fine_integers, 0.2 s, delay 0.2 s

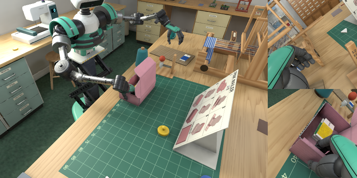R 557 -259 909, 0 0 -100, -11 99 0, 3, tips 15 50 122, 22 68 125, 3 68 125, -13 66 121, -28 88 110. L 610 288 1071, 25 -7 -96, -97 1 -26, 60, tips 15 -9 125, 21 -84 126, 4 -84 125, -12 -84 122, -27 -87 109. Base. Camera 979 -888 1615, -39 66 -64, 85 53 3
55716,-25938,90926,1743,-31326,-41,313,1494,4992,12239,2191,6843,12507,313,6766,12491,-1284,6595,12124,-2787,8832,10953,60991,28775,107104,-20963,21263,-3434,5984,1455,-933,12470,2102,-8402,12561,381,-8431,12549,-1213,-8444,12161,-2730,-8696,10938,0,0,0

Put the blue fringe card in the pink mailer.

55733,-25938,90929,1730,-31316,-20,0,1705,8389,9933,2098,4628,11706,347,6036,12258,-1252,5987,11907,-2761,8835,10956,64347,36582,104027,-21136,22499,-2074,6003,1465,-897,12470,2099,-8421,12561,384,-8449,12551,-1211,-8462,12162,-2730,-8692,10940,-4,0,0
